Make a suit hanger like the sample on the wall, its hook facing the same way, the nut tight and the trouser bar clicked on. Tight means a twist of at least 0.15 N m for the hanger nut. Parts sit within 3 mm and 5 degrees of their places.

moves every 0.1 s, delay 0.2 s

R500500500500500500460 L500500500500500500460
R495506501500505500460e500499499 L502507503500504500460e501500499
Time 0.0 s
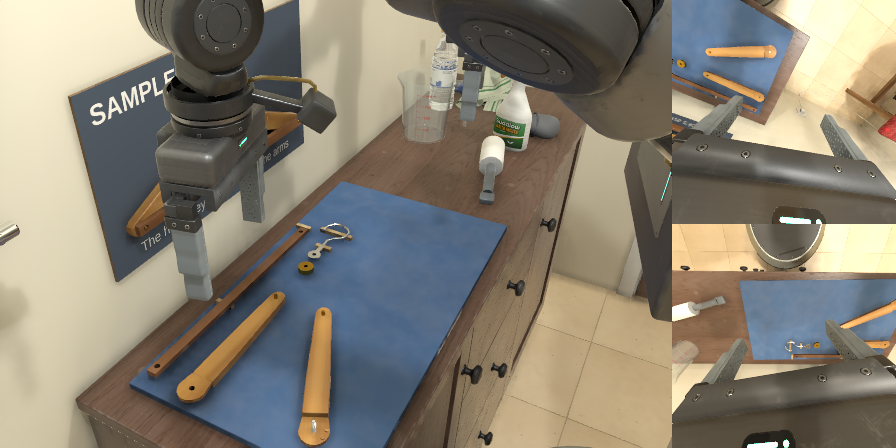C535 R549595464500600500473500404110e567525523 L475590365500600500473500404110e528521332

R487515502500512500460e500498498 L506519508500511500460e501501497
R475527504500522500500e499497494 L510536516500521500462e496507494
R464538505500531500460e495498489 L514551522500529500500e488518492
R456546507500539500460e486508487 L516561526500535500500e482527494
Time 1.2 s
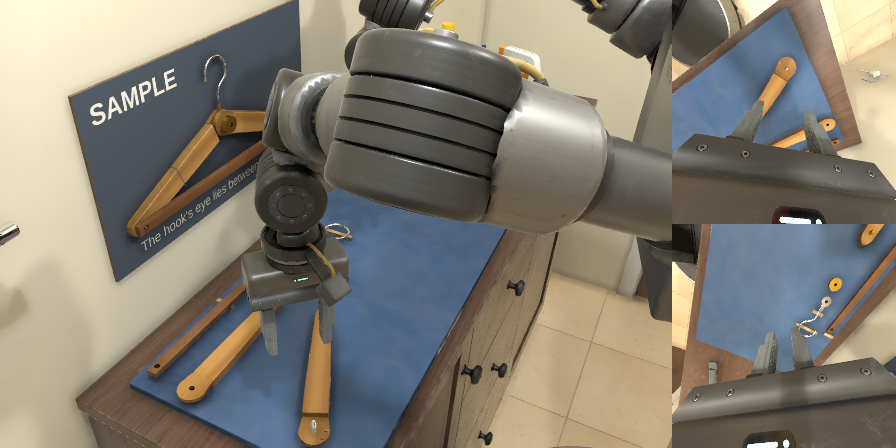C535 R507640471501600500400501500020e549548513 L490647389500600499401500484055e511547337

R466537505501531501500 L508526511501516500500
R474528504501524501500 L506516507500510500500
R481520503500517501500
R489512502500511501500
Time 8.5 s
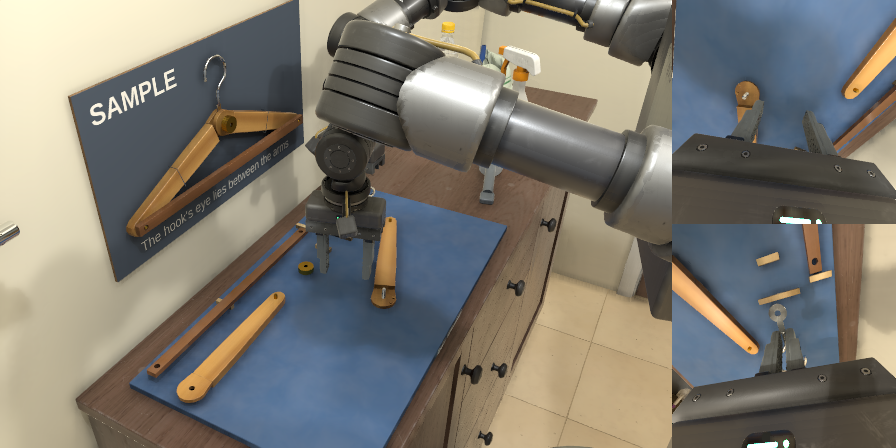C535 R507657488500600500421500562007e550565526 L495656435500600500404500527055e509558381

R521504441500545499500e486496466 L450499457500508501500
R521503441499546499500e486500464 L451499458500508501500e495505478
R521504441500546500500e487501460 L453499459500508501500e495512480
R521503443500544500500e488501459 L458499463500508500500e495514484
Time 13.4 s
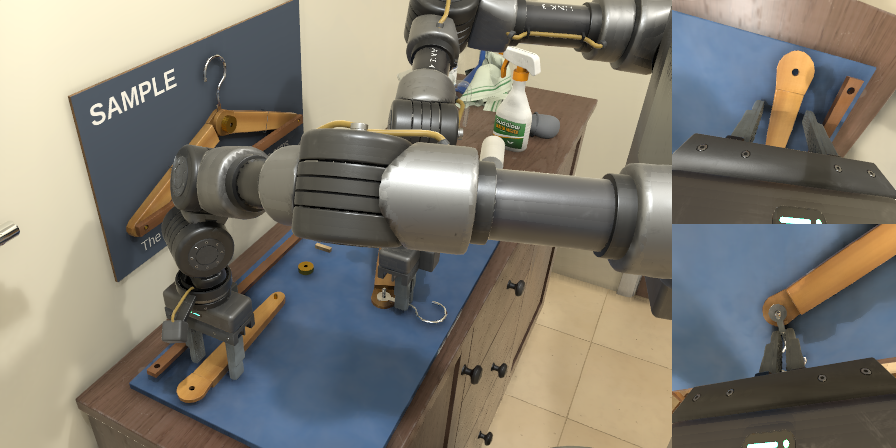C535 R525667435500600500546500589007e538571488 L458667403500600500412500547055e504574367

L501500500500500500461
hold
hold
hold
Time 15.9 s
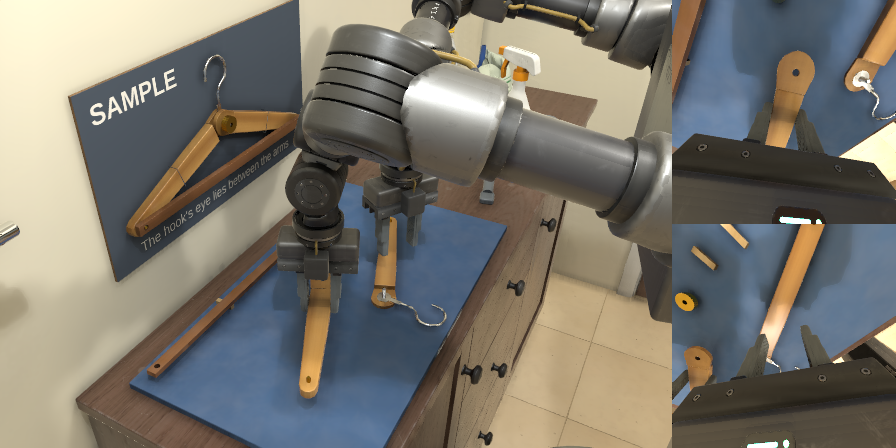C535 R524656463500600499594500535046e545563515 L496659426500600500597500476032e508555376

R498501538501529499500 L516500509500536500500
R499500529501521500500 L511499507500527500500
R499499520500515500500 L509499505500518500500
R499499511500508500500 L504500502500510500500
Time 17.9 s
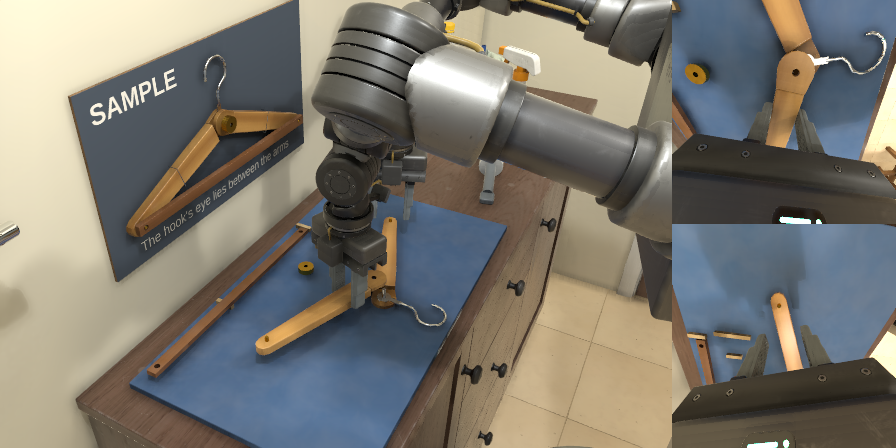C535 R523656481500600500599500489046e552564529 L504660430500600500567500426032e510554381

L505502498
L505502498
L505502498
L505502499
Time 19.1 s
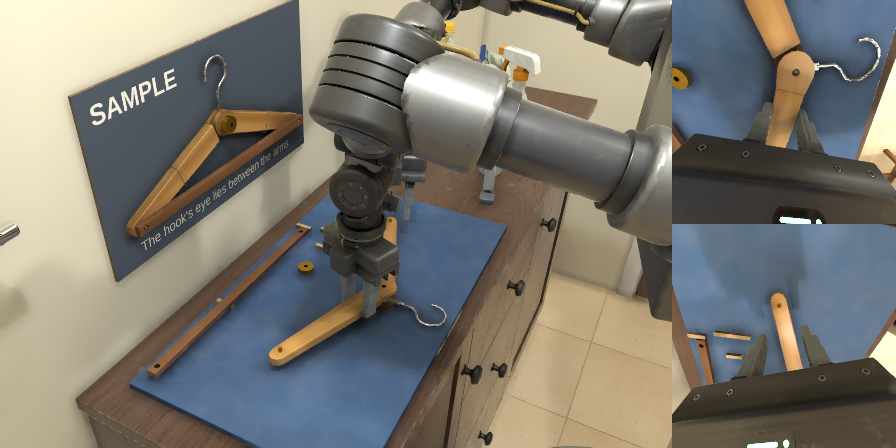C535 R523656481500600500599500489046e552564529 L508664429500600500568500426032e509556381

L500506500
L500506500
L500505500
L500503500
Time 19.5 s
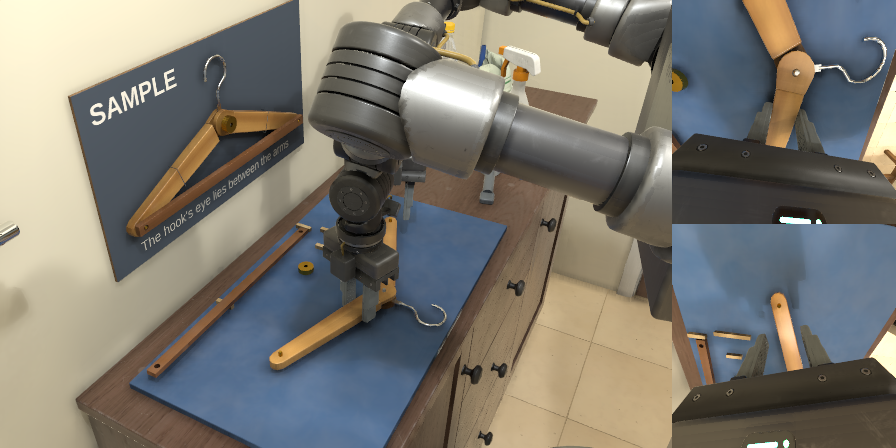C535 R523656481500600500599500489046e552564529 L508667430500600500568500426032e509558381

hold
hold
hold
hold
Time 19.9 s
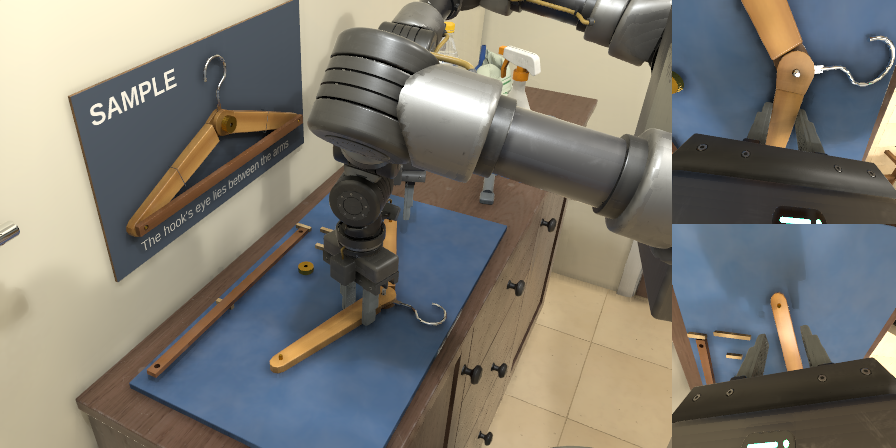C535 R523656481500600500599500489046e552564529 L508667430500600500568500426032e508559381

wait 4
R500509500 L500500499500500500515
R501519500
R501525500 L500500500
R501523500500501500500 L500498501
R500517499 L500488500
R500511499500500501460 L500478500500499500500
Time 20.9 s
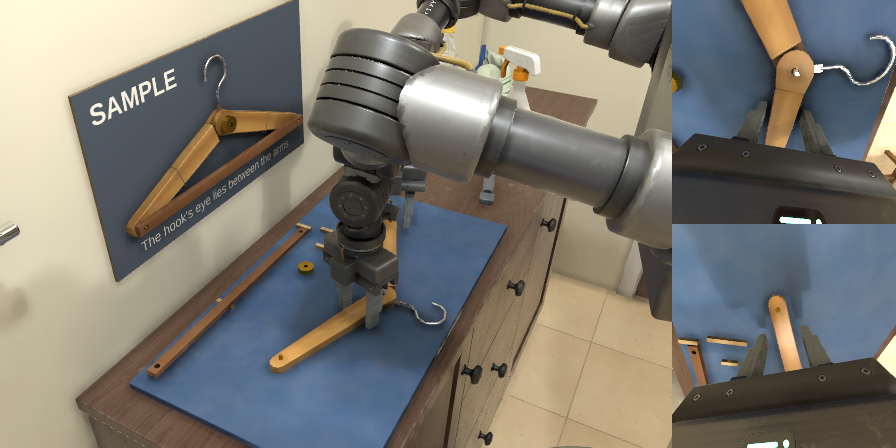C535 R523663481500600500599500489046e551570529 L508667429500600500568500426047e508559381

R500505500500500501460 L498473502500493500500
R501502500500500500460 L497476505500484500503
L493484509500472500500
L490493513501462500500
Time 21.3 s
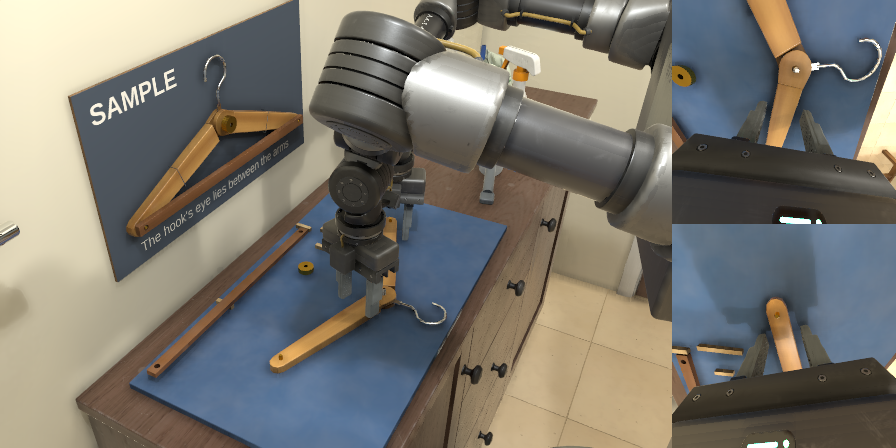C535 R523667481500600500599500488046e550572529 L507660430500600500572500430047e510553380

L488499515500457500496
R500500500500500500464 L489500515500456500500
L489500515500456500500
L489499515501455500500
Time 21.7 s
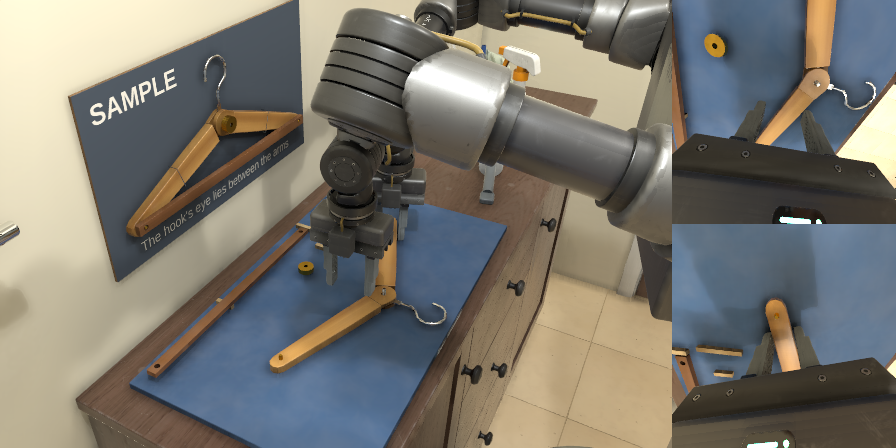C535 R523667481500600500599500488026e550572529 L503657435500600500598500480046e509556382

L489500515500456500500
L489500514500456500500
L489500515500456500500
L489499515500456500500
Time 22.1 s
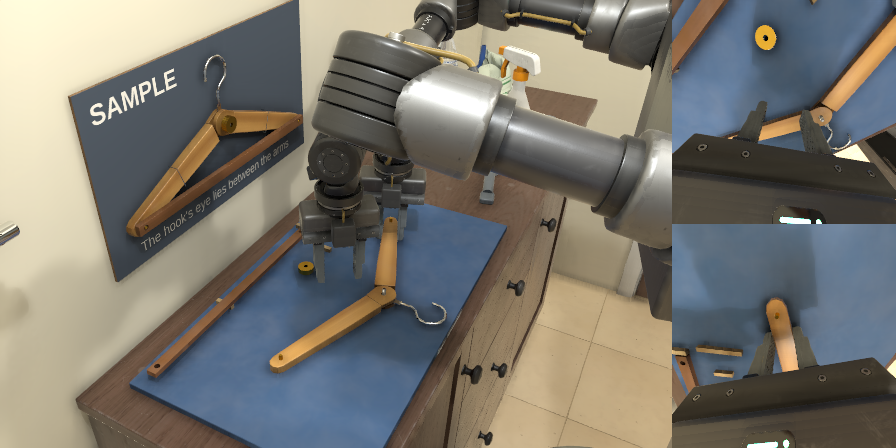C535 R523667481500600500599500488026e550572529 L499657440500600500595500531046e509561386

L489500515500456500500e504509515
L489499515500455501500
L489500515500456501500
L489499515500456500500e507505518
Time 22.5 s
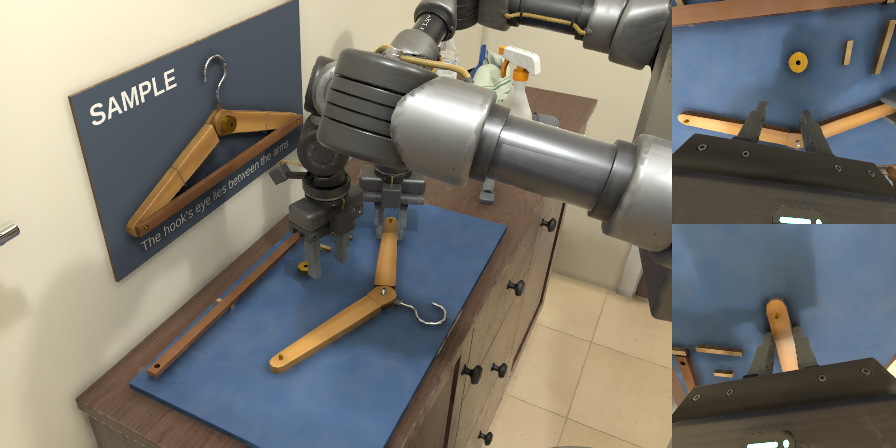C535 R523667481500600500599500488026e550572529 L495657446500600500561500579046e511566392

L489499515500456500500e508504519
L489499515500456500500e509502520
L489499514500457500500e509505520
L490500513500460500500
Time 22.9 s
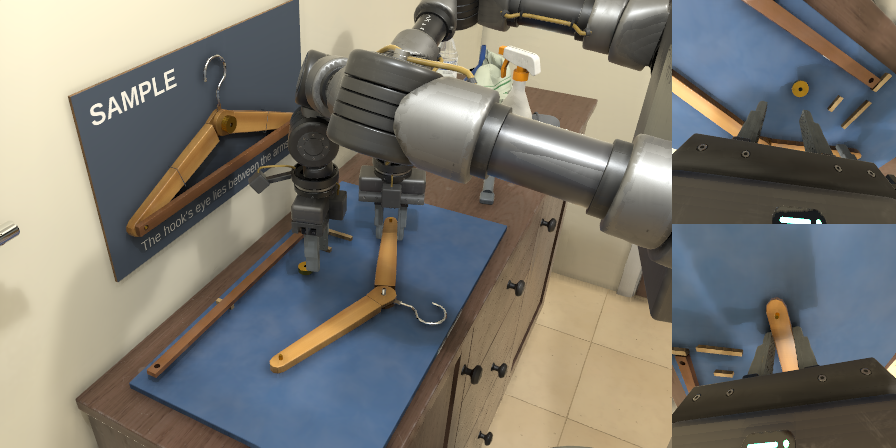C535 R523667481500600500599500488026e550572529 L490656453500600500499500600046e513568399

L492500510500468501500
L495500508500478501500e507502512
L497500504500488500500e504498506
L499500502500495500500
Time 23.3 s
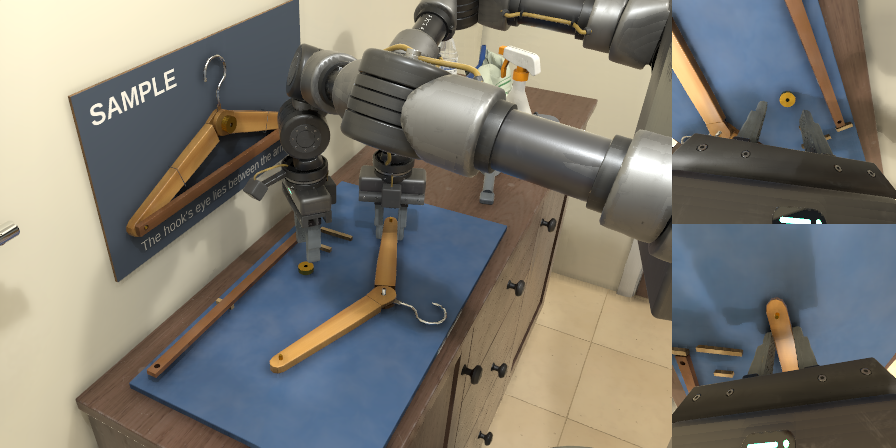C535 R523667481500600500599500488026e550572529 L487656457500600500459500591046e516570405

L499499500
hold
hold
hold
L500509499
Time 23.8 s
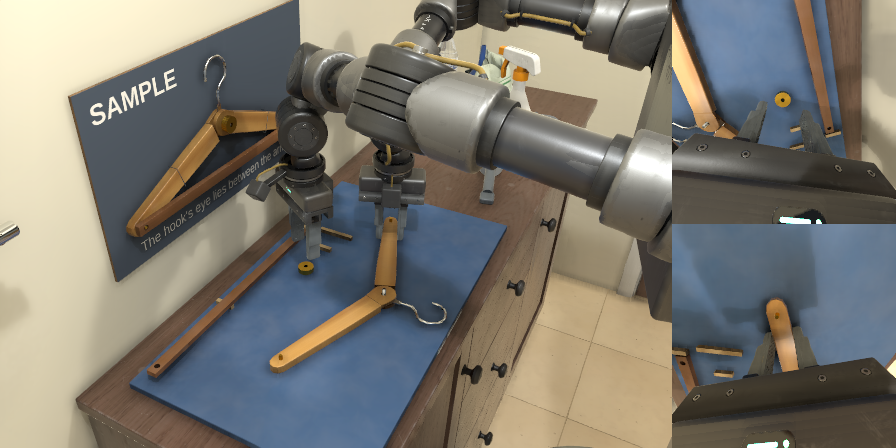C535 R523667481500600500599500488026e550573529 L487656457500600500452500588046e517570406

L499518498
L499524497
L500524498
L500519499
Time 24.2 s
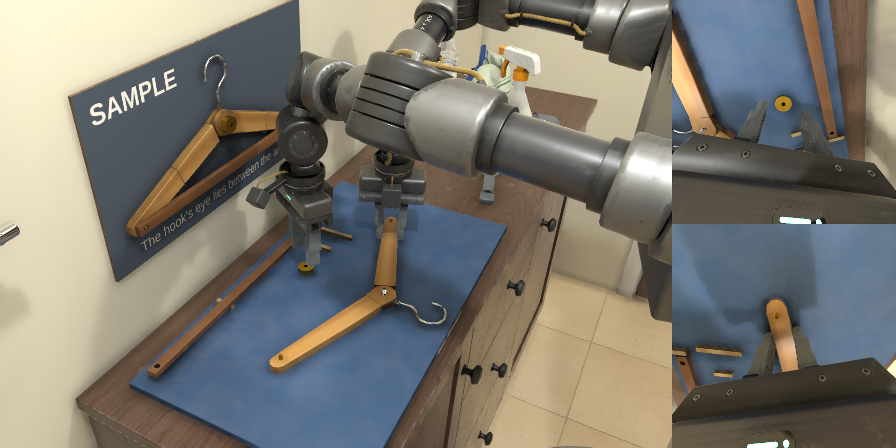C535 R523667481500600500599500488026e550573529 L486662457500600500452500588046e517573406

L500514500
hold
hold
hold
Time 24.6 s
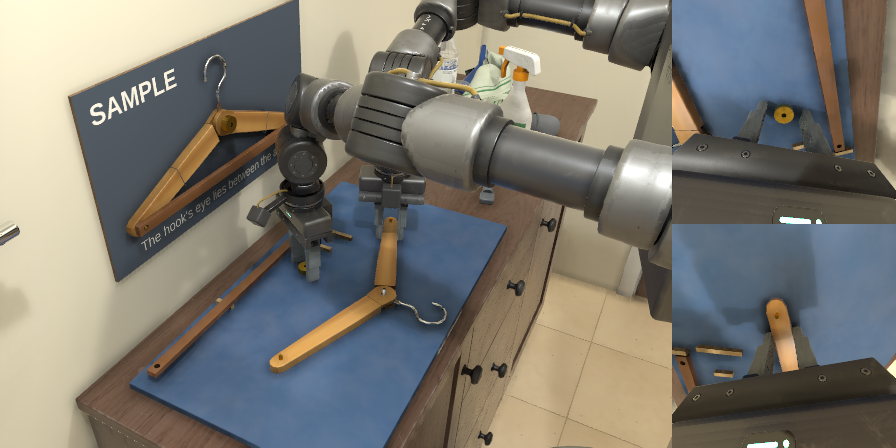C535 R523667481500600500599500488026e550573529 L486667457500600500452500588046e517577407

L500500500500500500460
L500500500500500500460
L501500500500500500460
L501500500500500500460
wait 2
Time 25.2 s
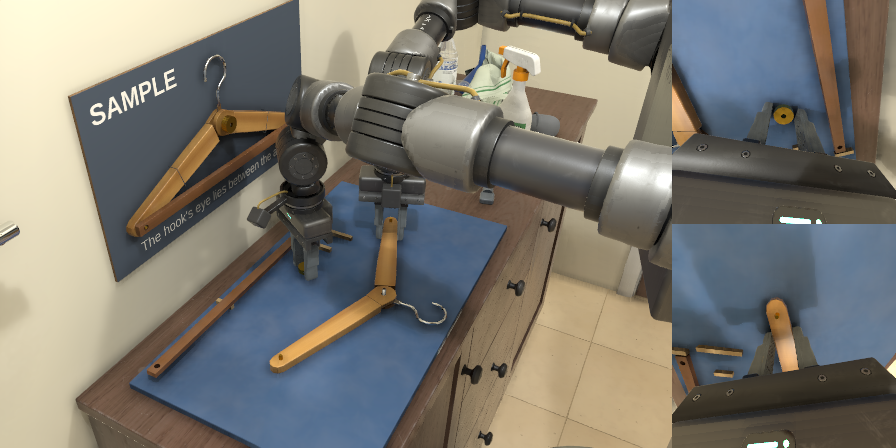C535 R523667481500600500599500488026e550573529 L486667457500600500452500588025e517577407

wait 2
L500489500
L501479499500498500500
L504474497500491500500
L509478494500481500500
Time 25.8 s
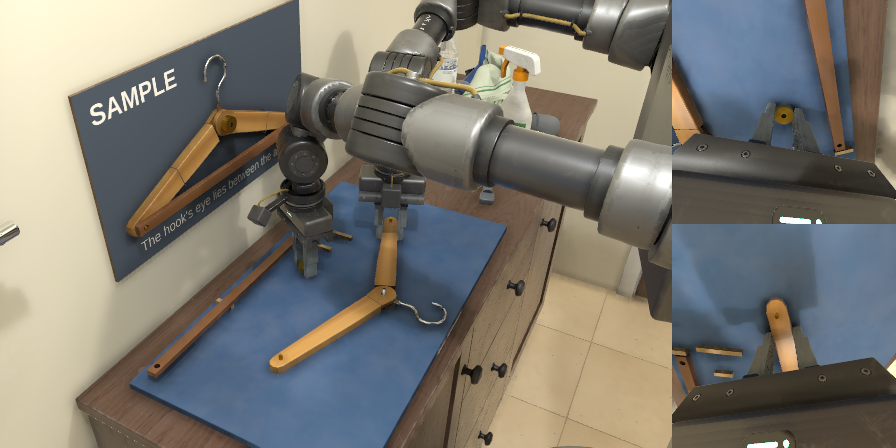C535 R523667481500600500599500488026e550572529 L487663457500600500451500587024e517575406

L515487490500470500500e491486481
L519494487500462500500e490486478
L522499485500459499500e491489479
L522500486500458499500e492493480
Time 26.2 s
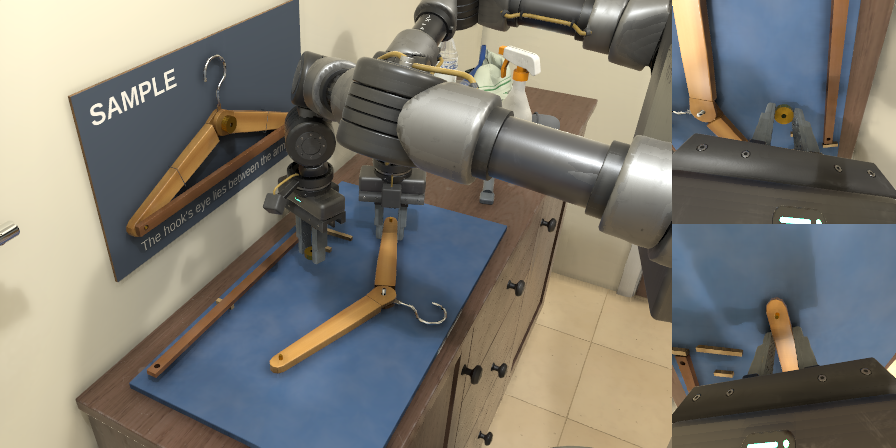C535 R523667481500600500599500488026e550572529 L491658453499600500424499565024e513569399

L522500486500457499500e493493482
L522500486500456499500e493495482
L522499486500456500500e495494485
L522501486500457500500e495497485
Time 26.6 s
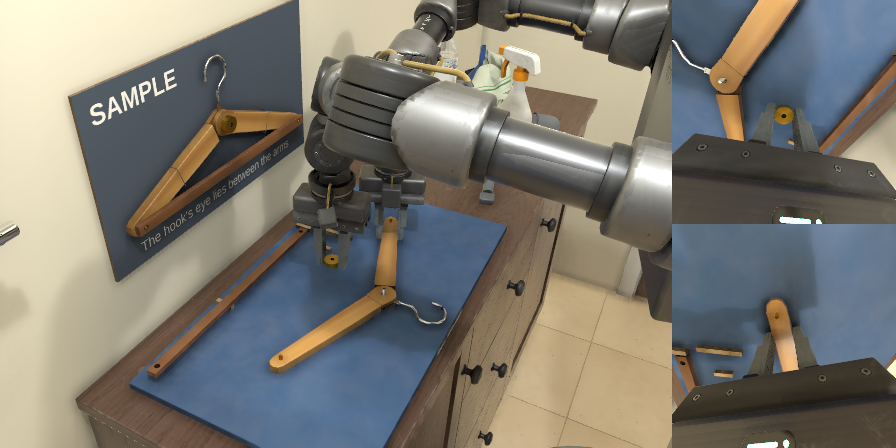C535 R523667481500600500599500488026e550572529 L501658447500600500400500507024e510567392

L522500486500457500500e496495487
L521499487500458499500e496496488
L519499488500462499500e497499489
L517500489500468499500e497503490
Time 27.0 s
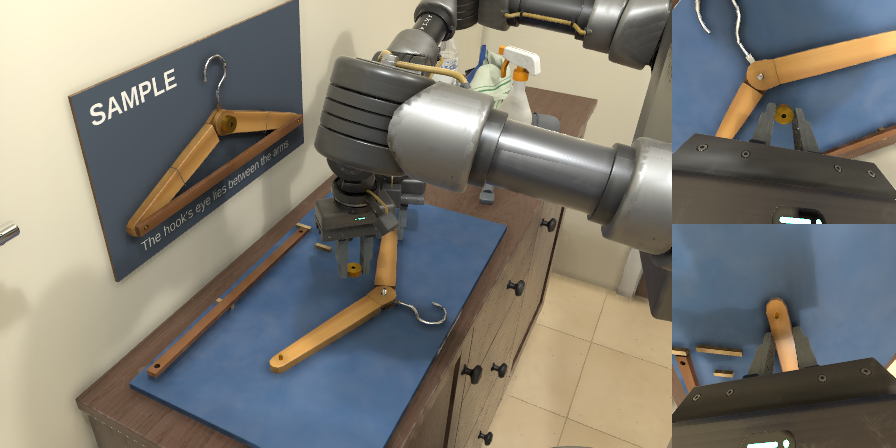C535 R523667481500600500599500488026e550572529 L509658442500600500412500453024e509565387

L513500492500476500500
L508500494500482500500
L505500497500490500500
hold
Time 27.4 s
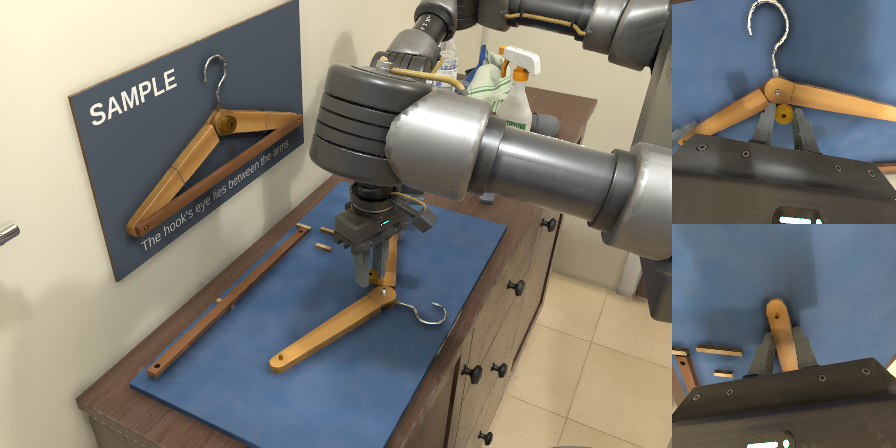C535 R523667481500600500599500488026e550573529 L513658439500600500430500429024e508566383

L501500500500499500500
hold
hold
hold
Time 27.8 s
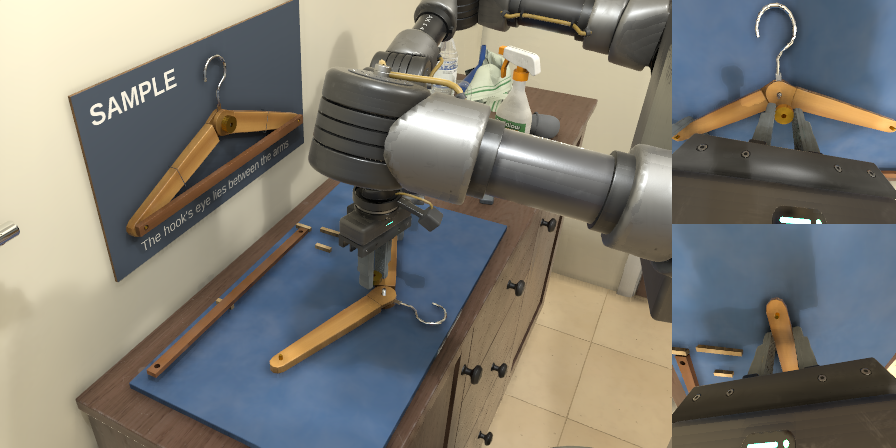C535 R523667481500600500599500488026e550573529 L514658439500600500431500427024e507567383

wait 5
L501500500
L503501500
L506502499
L506502499
L506502499
L506502499
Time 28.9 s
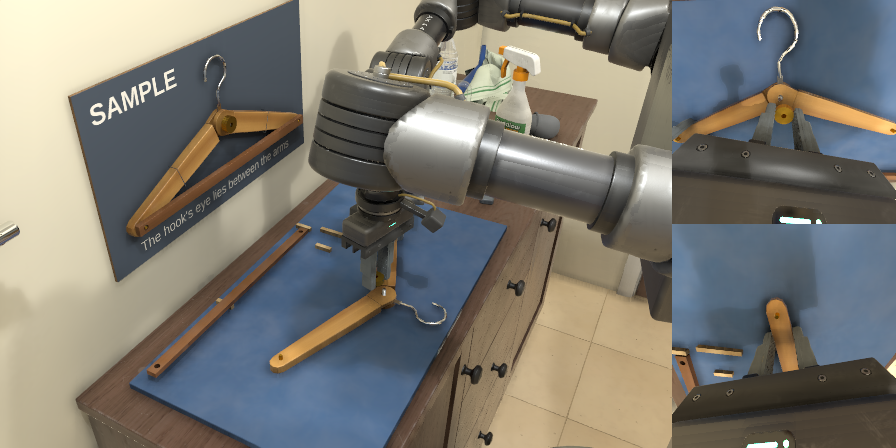C535 R523667481500600500599500488026e550573529 L516659439500600500432500427024e507567383

L506502500
L506502500
L505503500
L503504499
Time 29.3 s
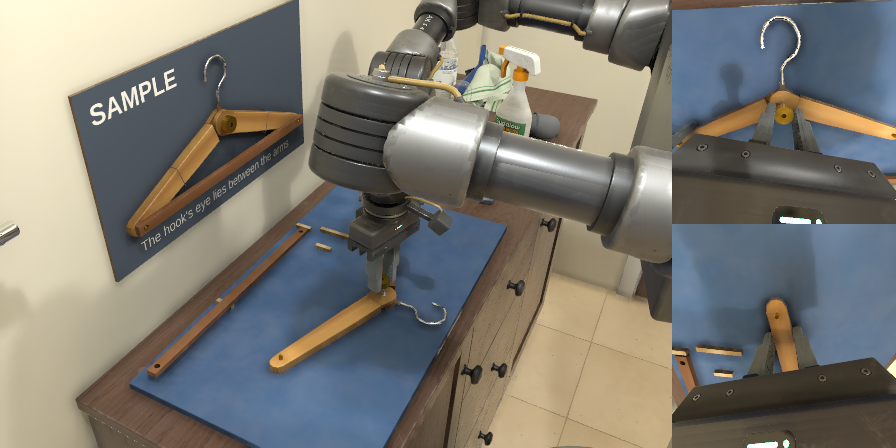C535 R523667481500600500599500488026e550573529 L518660439500600500432500427024e507568383

L501504499
L500504500
L500504500
L500504500
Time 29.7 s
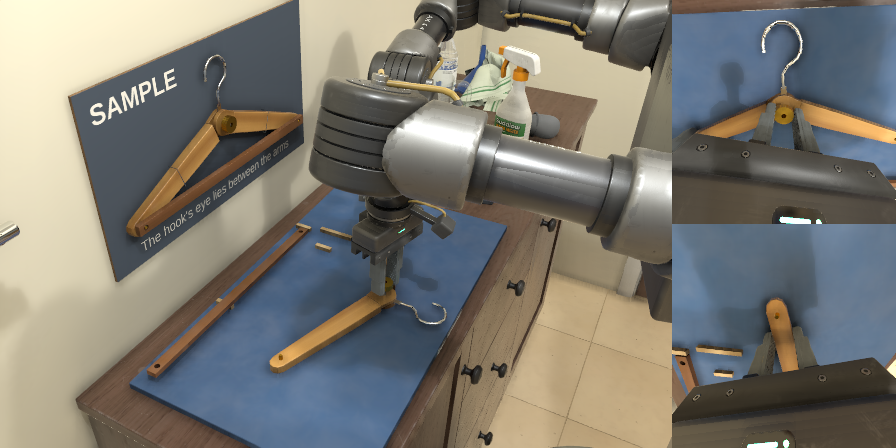C535 R523667481500600500599500488026e550573529 L518661439500600500431500427024e507569384

L500504500
L500504500
L501503500
L500500500
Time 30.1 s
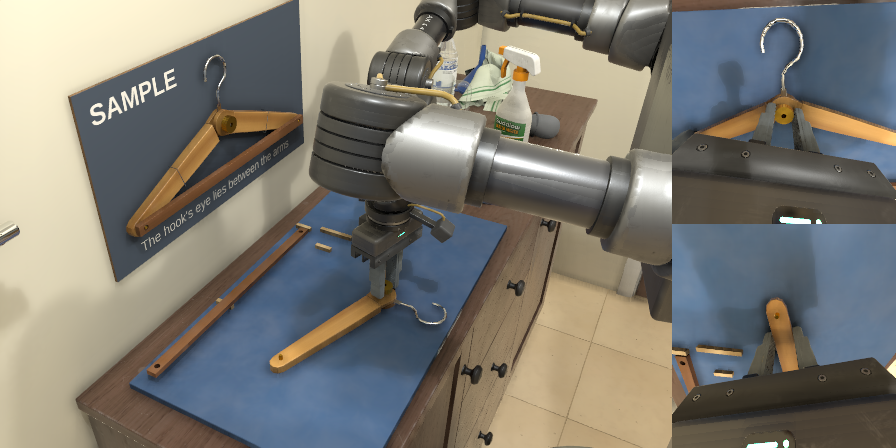C535 R523667481500600500599500488026e550573529 L518663439499600500431500427024e507570384

hold
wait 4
L501500500500525499500
L501500500500550499500
R499500500500499500500 L500500500500565500500e503487505
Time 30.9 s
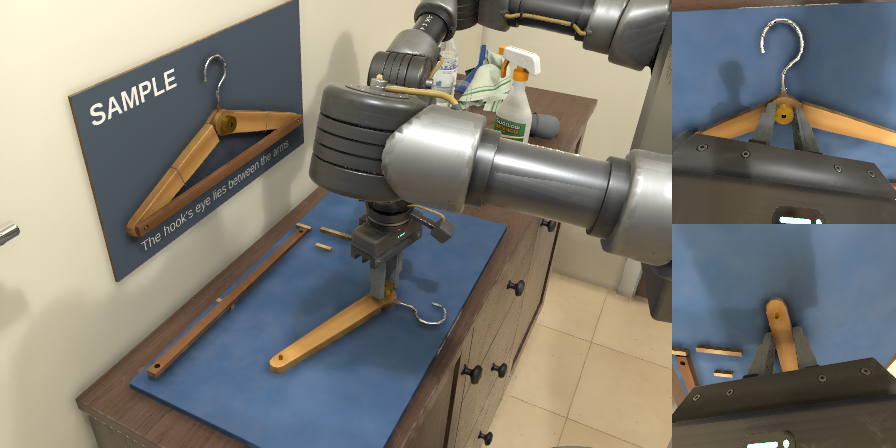C535 R523667481500600500599500488026e551573529 L518663439500600500419500441024e507570384

L500500500500566500500e504485506
R498500500500499500500 L500500500500567500500e504485506
L500500500500568500500e504487505
L500500500500568500500e505487506
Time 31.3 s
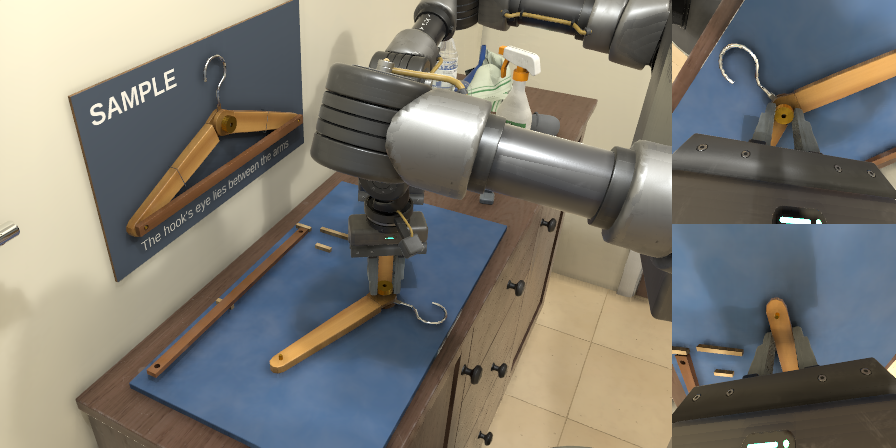C535 R523667481500600500599500489026e550572529 L518663439500600500401500514024e508565385

R499500500500500500500 L500500500500567500500e505487506
L500500500500567500500e505486506
L500500500500567500500e506486507
L500500500500568500500e506486507
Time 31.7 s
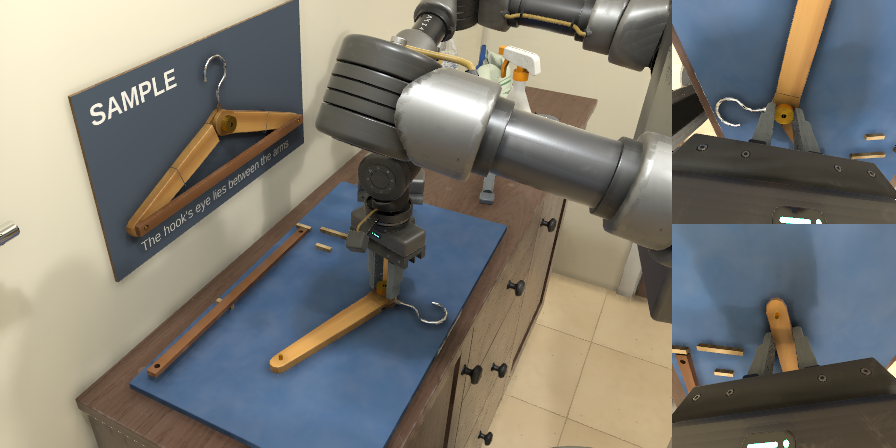C535 R522667481500600500600500490026e550572529 L518663439500600500459500591024e510560388

L501500500500568500500e507486508
L500500500500567500500e507487508
L500500500500567500500e507487508
L501500500500567500500e503495503
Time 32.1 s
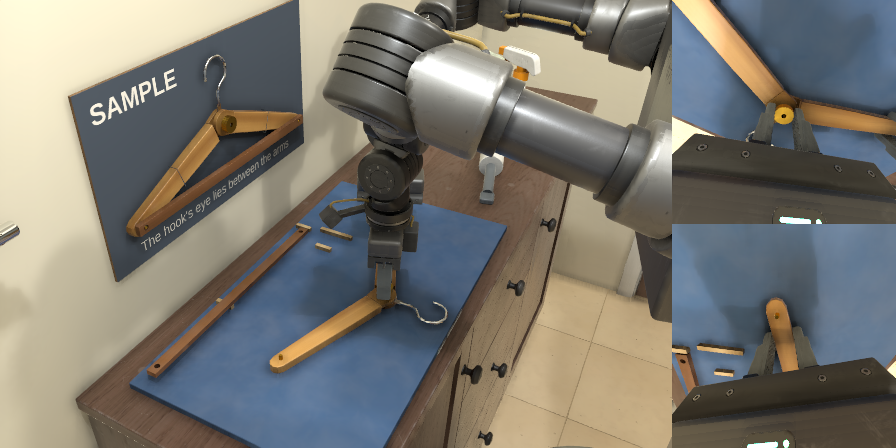C535 R522667481500600500600500490026e550573529 L518663439500600500546500589024e513555391

L501501499500567500500e502497502
L501501499500568499500e499502499
L500500499500568499500e500499501
R500500500 L500500500500567500500e498503499
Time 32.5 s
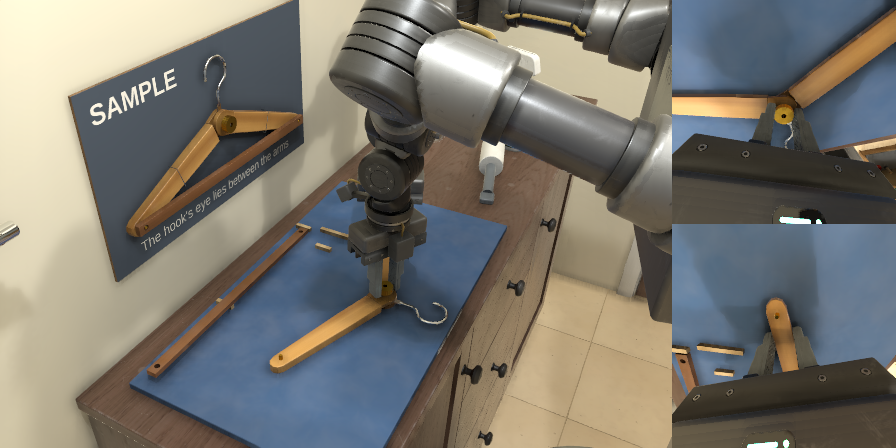C535 R522667481500600500600500490026e550573529 L518663439500600500598500520024e514553392

L500500499500567500500e501499501
L501500499500567500500e500501500
L501500499500568499500e501498501
L500501499500567499500e499502499
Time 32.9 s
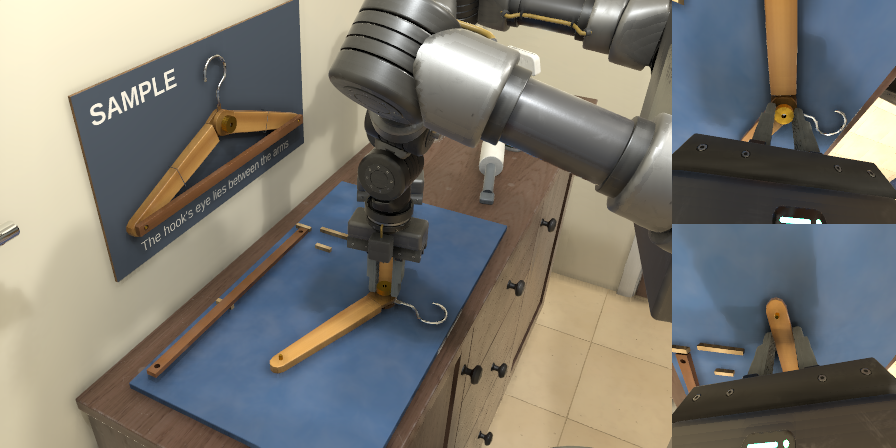C535 R522667481500600500600500490026e550572529 L518663439500600500584500445024e514553392

L500501499500565500500e500500501
L500501499500555500500e502498502
L500501499500541500515
L500501500499524500512
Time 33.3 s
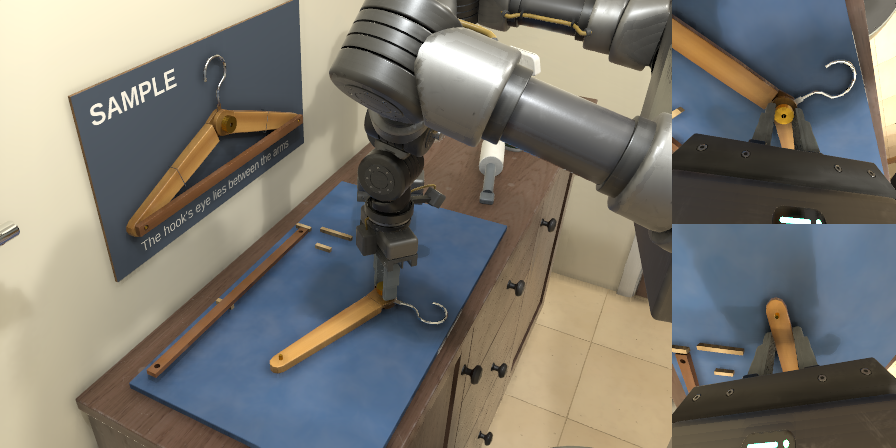C535 R522667481500600500600500490026e550572529 L518663439500600500515500401024e514552392

L500500500500512500500
hold
hold
L500500500
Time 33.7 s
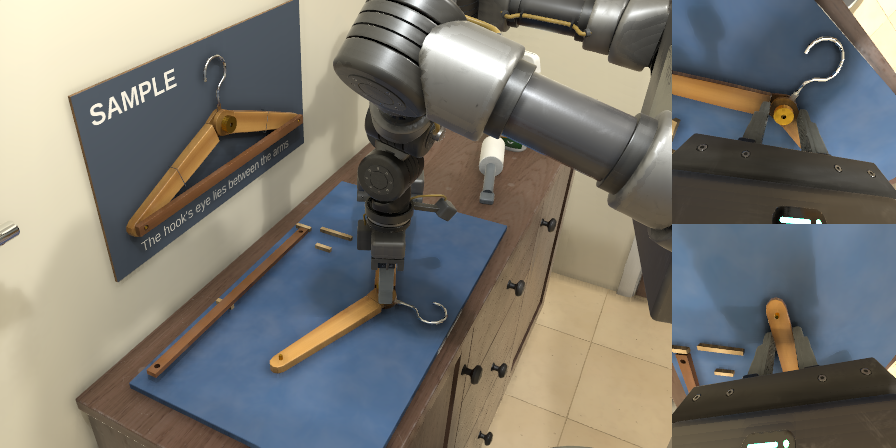C535 R522667481500600500600500490026e550573529 L518663439500600500492500400036e515551393

hold
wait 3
L500500500499475500500
L500500500499450500500
L500500500500434501500
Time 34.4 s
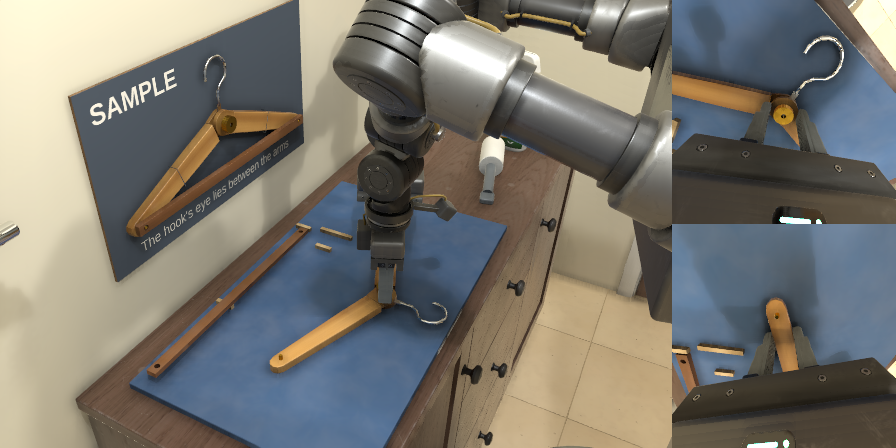C535 R522667481500600500599500490026e550573529 L518663439500600499511499401036e515552392

L500500500500433501500
L500499500500433500500
L500499500500433500500e494512494
L500499500500433501500e495511495
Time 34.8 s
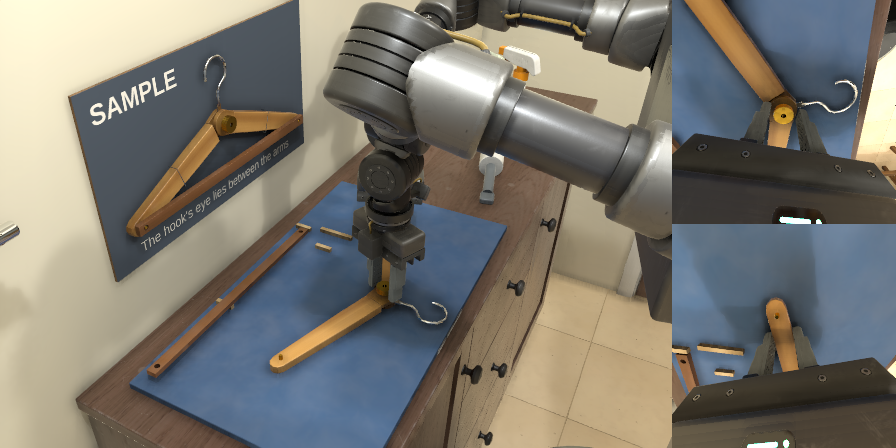C535 R522667481500600500600500490026e550573529 L518663439500600500585499447036e511557389

L500500500500433501500e496512495
L500501500500433500500e495514494
L499500500500433500500e495514494
L500499501500433500500e496513495
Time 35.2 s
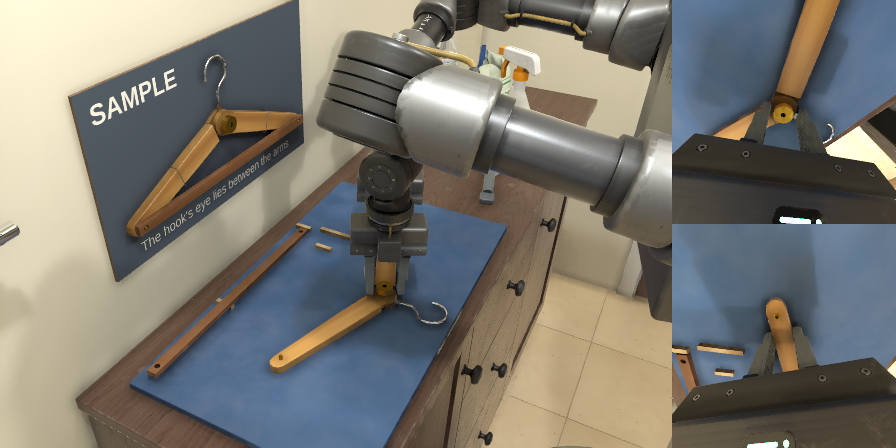C535 R522667481500600500599500490026e550573529 L518663439500600499598500521036e510562387

L501500500500433500500e496514495
L501500500500433501500e497513496
L500500500500433501500e497512497
L500501500500432500500e500504500
